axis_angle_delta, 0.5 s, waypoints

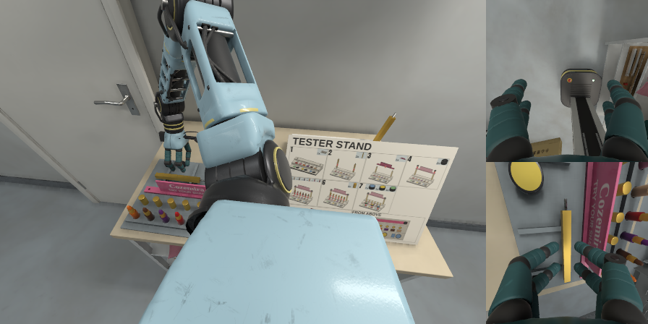R 335 -497 81, 0 28 -96, 1 96 28, 21, tips 18 -19 131, 19 18 131, -19 19 131, -19 -18 131. L 383 149 62, 0 0 -100, 0 -100 0, 112, tips 19 66 131, 19 -66 131, -19 -66 131, -19 66 131. Base. Head -83 48. Camera 62 -79 601, 8 -66 -75, -99 -12 0

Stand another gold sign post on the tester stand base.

right position: 0.0 1.2 -5.0; rotation: -1.00 -0.01 0.03 0.4; gripper: 2.1; thumb: 0.0 0.0 0.0; index: 0.0 0.1 0.0; middle: 0.0 0.0 0.0; ring: 0.0 -0.1 0.0
left position: 0.0 0.0 0.0
base: 0.0 0.0 0.0
head: 0.1 0.0
